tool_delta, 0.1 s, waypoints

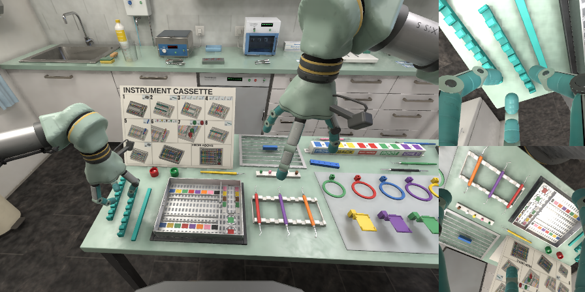R 153 271 314, 0 100 0, -100 0 0, 142, tips 0 -82 147, 71 41 147, -71 41 147. L -289 480 351, 0 100 0, 100 0 8, 34, tips 0 31 145, 19 -11 144, -19 -11 144. Base. Head 0 40. Camera 565, 0 65 76, 100 0 0

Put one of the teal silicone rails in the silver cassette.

R500500500500500500500 L500500519500501500511t500499502i507496503m493496503 B500500500 E501500
